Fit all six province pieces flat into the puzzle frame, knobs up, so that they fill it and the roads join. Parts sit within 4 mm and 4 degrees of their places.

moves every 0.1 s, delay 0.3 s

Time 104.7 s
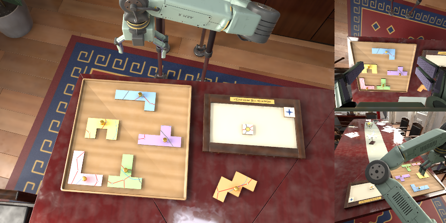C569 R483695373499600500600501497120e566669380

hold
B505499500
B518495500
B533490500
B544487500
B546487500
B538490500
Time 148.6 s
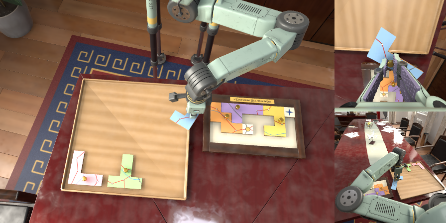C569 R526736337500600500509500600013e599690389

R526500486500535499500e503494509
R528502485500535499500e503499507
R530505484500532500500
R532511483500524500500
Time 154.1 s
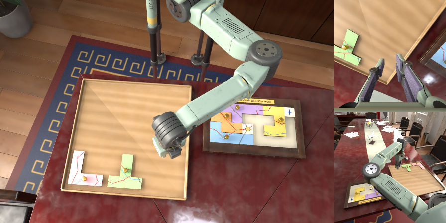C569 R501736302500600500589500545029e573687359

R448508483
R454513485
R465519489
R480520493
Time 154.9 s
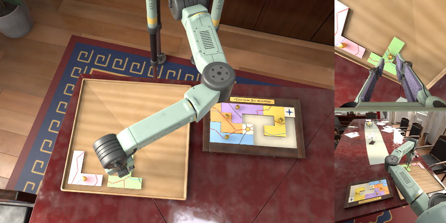C569 R465745290500600500590500544029e539690343

hold
hold
R501506500
R502512501
R502515501
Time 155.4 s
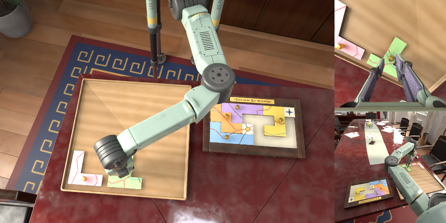C569 R465747290499600499590501544029e539692343

R501515500
R500511500
R500507500
hold
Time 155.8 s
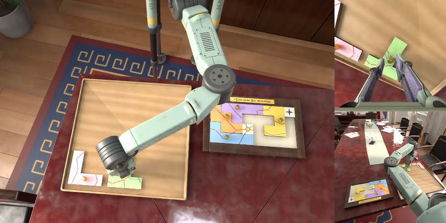C569 R466751291499600499590501544029e540694343

hold
R500500500500501500478
hold
hold
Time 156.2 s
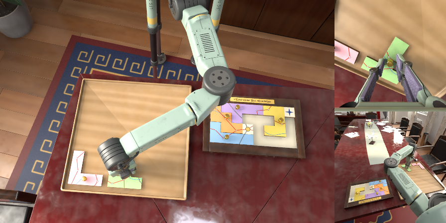C569 R466755291499600499590501544029e540696343

hold
hold
hold
hold
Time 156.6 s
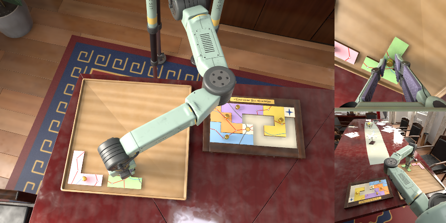C569 R466755291499600499590501543019e540696343

hold
R500499500
R499495500
R499489500
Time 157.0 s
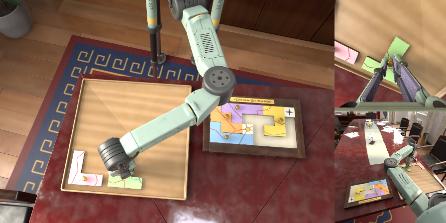C569 R466755291499600499590501543014e540696343

R500480501
R501474501
R503477501
R505485501
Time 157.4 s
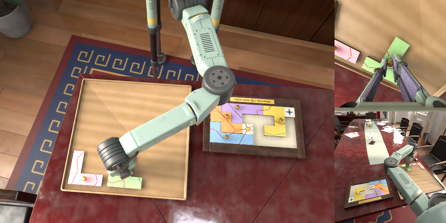C569 R466752291499600499590501543013e540695343

R504492501
hold
hold
hold
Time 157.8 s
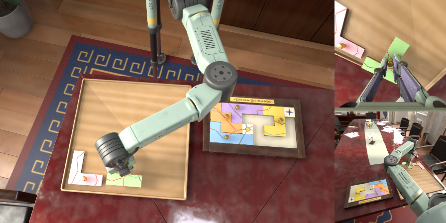C569 R467743291499600499590501543013e541690343

R505493501500498500500
R513486504500496500500
R528485508500489500500
R541489512500480500500
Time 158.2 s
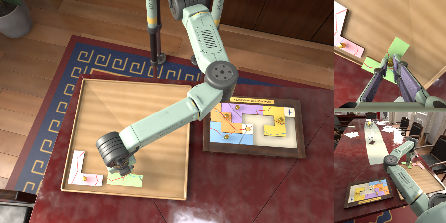C569 R467743291499600499590501544013e541690344

R545493513501471500500
R542496513501466500500
R541499513501464500500e536498519
R542499513501464500500e534498520
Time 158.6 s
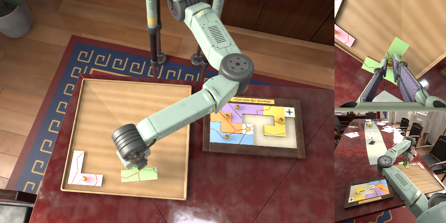C569 R481737295499600498579501562013e551686348

R541499512501464500500
R539499512501465499500
R539500513500464499500
R539500514500464500500
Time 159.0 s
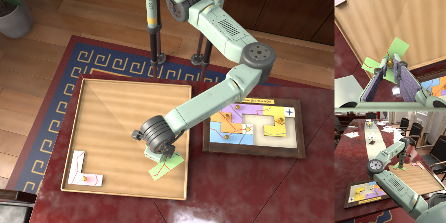C569 R498736300500600499537501593013e567685356

R540499514500464500500
R539499512501465500500
R540499512501464500500
R540500512501464500500
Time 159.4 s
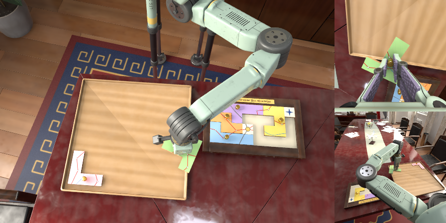C569 R515736306500600499484501599013e580682367

R540500512500465500500
R540500512500465500500
R540500512500465500500
R541500513501464499500
